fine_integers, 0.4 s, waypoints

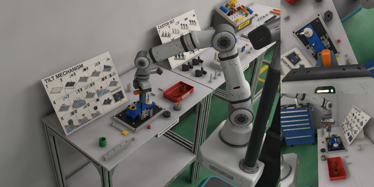R 485 228 142, 1 0 -100, -88 48 0, 17. Camera -320 1263 1081, 51 -64 -57, -78 -62 0
48507,22810,14162,-15968,26979,-12,1723

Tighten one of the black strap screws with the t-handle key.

48848,22815,14171,-26762,16360,-104,33
